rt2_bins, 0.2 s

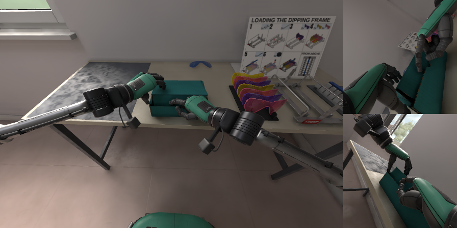R 496 -17 50, 39 35 -85, 64 56 53, 0, tips 32 78 95, 29 110 121, 5 41 64, -10 37 59, -22 38 55. L 574 86 94, 62 -24 -75, -48 64 -60, 71, tips 9 13 122, 20 -75 125, 4 -73 125, -12 -74 121, -28 -76 109. Base. Head 3 34. Camera 192 5 391, 67 5 -74, 6 -100 -1

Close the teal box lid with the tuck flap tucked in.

0 125 127 127 128 128 128 255 128 128 128 128 128 128 128 128 128 128 128 128 128 128 128 127 129 126 133 128 128 69 128 128 128 128 128 128 128 128 128 128 128 128 128 128 128 128 128 128 128 128
